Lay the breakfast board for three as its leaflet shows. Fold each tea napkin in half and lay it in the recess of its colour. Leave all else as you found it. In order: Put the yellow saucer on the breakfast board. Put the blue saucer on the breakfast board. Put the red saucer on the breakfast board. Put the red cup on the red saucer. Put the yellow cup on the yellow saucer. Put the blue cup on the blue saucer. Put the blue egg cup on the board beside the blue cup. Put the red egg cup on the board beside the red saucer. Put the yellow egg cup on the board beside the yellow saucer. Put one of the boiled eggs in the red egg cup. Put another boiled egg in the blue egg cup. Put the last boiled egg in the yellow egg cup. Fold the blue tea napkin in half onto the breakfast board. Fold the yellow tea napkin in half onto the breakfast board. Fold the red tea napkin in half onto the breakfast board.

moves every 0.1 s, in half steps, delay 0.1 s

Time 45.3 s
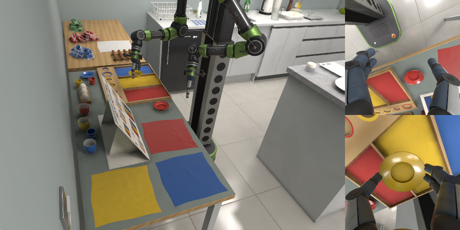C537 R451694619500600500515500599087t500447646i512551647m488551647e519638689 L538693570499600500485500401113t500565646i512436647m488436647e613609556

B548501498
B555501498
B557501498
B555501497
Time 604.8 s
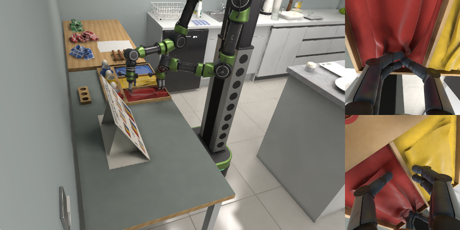C537 R448713602502594534506466594041t500470645i512528647m488528647e518643649 L494713607499600505465495593000t500506641i512494644m488494644e584649565

L515486504495500498500
L512492503495500498500
Rt500496501 L508494508495500498500t500487493i500511495m500510495
L502496514t500497499i500502499m500502499
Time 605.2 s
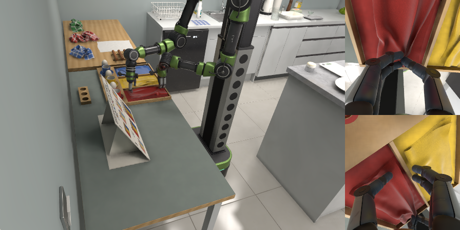C537 R448713602503594534506466594041t500470645i512528646m488528647e519643649 L496710607500600502465498593000t500505641i512494644m488494644e584649565

L498496520t500512503i500489502m500489502
L494494527t500523504i500478503m500478503
L491488525t500517504i500485503m500485503
L491484519t500516502i500485501m500485501
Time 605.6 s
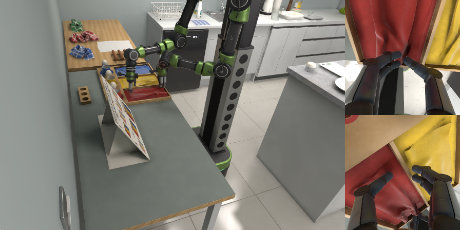C537 R448713602502594534506466594041t500470645i512528647m488528647e518643649 L496710610501600500465500593013t500515644i512485646m488485645e583649565

L493478509t500505500i500495500m500495500
L498470496t500511500i500489500m500489500
L500460485t500514500i500486500m500486500
L504456474t500512500
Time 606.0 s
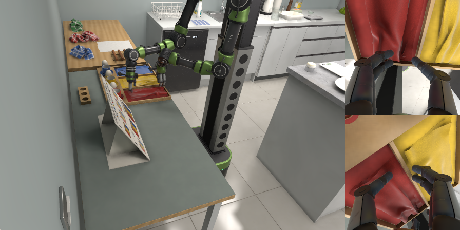C537 R448713602502594534506466594041t500470645i512528647m488528647e518643649 L494707612500600500465500593040t500530645i512472647m488472647e581649566

Rt500497502 L502462475
L503478481
Rt500497501 L501490491
hold
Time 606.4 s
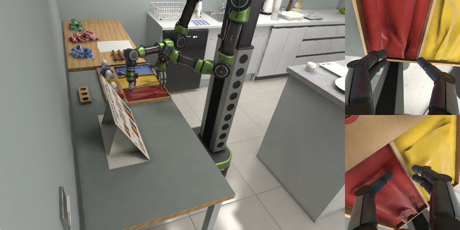C537 R448713602502594534506466594040t500471646i512528647m488528647e518643649 L494700608500600501464500593064t500541645i512460647m488460647e583649565

hold
hold
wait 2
R502500504t500496500 L505508502500504500500t500499500i500501500m500501500
R502494504500500500500 L508516503500510500500t500493500i500505500m500505500
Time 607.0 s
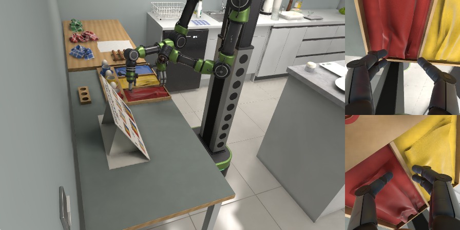C537 R448713602502594534506466594040t500471646i512528647m488528647e518643649 L494700608500600500465500594064t500541645i512460647m488460647e582649565

R502488504497500499500 L512524503500514500500t500497500i500503500m500503500
R503480503t500497500i500501500m500501500 L512526503500514500500t500492500i500508500m500508500
R507474506496500500500t500501500 L512526503500514500500t500495500i500505500m500505500
R510466509492500501500t500499500i500503500m500504500 L510526502500512500500t500495500i500505500m500508500
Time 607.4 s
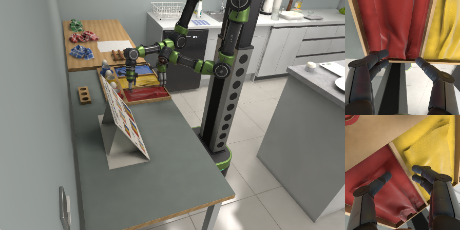C537 R448711602503594533505467594044t500467646i512528647m488528647e519644650 L496704609501600500471500596053t500535645i512465647m488465647e583649565

R516462517490500502500t500500499i500503500 L509524501500512500500t500495500i500505500m500505500
R518456523487500501500t500498500i500505500m500505500 L509526501500512500500t500495500i500505500m500505500
R522456532487500501500t500498500 L508524499500510500500t500495500i500506500m500505500
R523454538487500499500t500496500i500504500m500504500 L508524499500508500500t500495500i500506500m500505500
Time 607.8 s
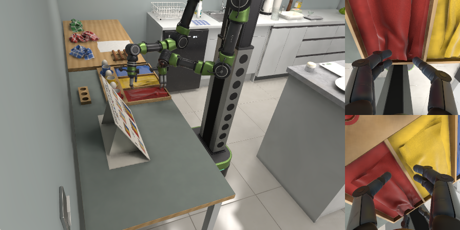C537 R451705605502596527506473596049t500466646i512532647m488532647e524646654 L497708609501600500478500598041t500529645i512471647m488471647e583649565

R520454552487498499500t500495500i500505500m500504500 L507522497498506501500t500497499i500503499m500502499
R519456564487498499500 L506522498t500491497i500507498m500506498
R519456579487496501500t500495500i500506500m500506500 L506520498t500497500i500503500m500503500
R520458587487496501500i500504500m500504500 L503518497t500496500i500504500m500504500
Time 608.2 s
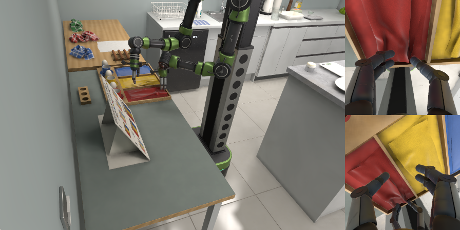C537 R454698613502598519505481598058t500462646i512537646m488536647e531648660 L498712608501600500481501598028t500522644i512477646m488477645e583649565

R520460587487496501500t500495500i500505500m500506500 L503514497t500502502i500500501m500500501
R518462583487496499500 L504512498t500497499i500503499m500503499
R516466574488498498500t500496500i500504500m500505500 L503510501t500502501i500499501m500499501
R515470565489498500500t500496500i500504500m500504500 L503508501i500499500
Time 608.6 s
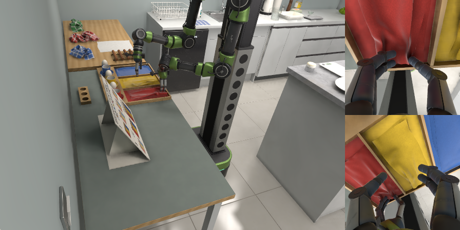C537 R457691627501599511503489599068t500457646i512542647m488542647e538649665 L498715608501600499481501598025t500521645i512479646m488479646e583649565

R512474558491498499500i500504500 L501508502
R513476555491498499500t500496500i500504500m500503500 L500506500
R512478554491498499500 L502506499t500501500
R513480551491498499500i500502500m500503500 Lt500503500i500498500m500498500
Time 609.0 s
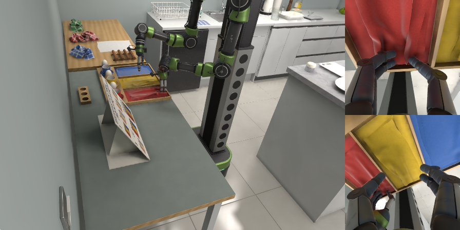C537 R458687637501600505502495600076t500453646i512546647m488546647e542649667 L498716608500600500481500598027t500522645i512478646m488478647e583649565

R512482547494498501500m500502500 L503506501t500504500
R511484541494500501500 Lt500506500i500497500m500496500
R507488527 L502504504t500506501m500496500
R506494515 L502504504t500508501i500496500m500494500
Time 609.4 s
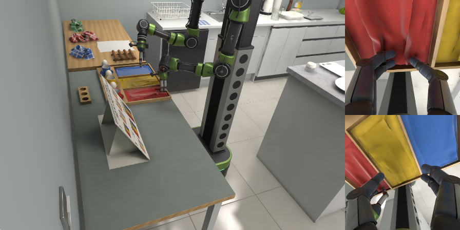C537 R460684644500600501501499600079t500451646i512547647m488548647e544649667 L498716608500600500481500598031t500524645i512476646m488477646e583649565

L502504506t500508501i500495500m500493500
L502504506t500509501i500494500m500492500
L502504506t500508501i500495501m500494501
Lt500509501i500494501m500493501
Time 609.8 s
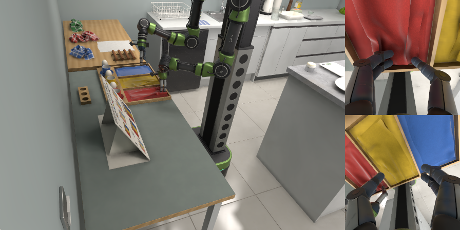C537 R460684646500600500501500600079t500451646i512547647m488548647e544649667 L498716609500600500481500598041t500529645i512471646m488470646e582649565

L502504506t500508501i500495500
Lt500507501i500495500
Lt500503500i500499500m500498500
L503504501t500495500i500505500m500504500
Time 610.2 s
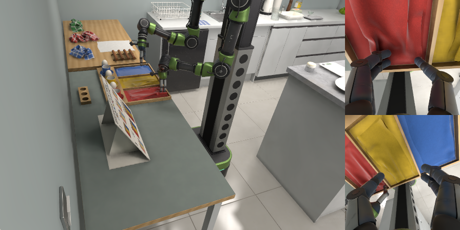C537 R461684646500600500501500600079t500451646i512547647m488548647e544649667 L497716610500600500481500598051t500535645i512467647m488467646e582649566

L504498500t500489498i500510499m500509499
L504490500t500483496i500514497m500513498
L504478500499498498500
L502466499500496500500t500493499i500506499m500506499
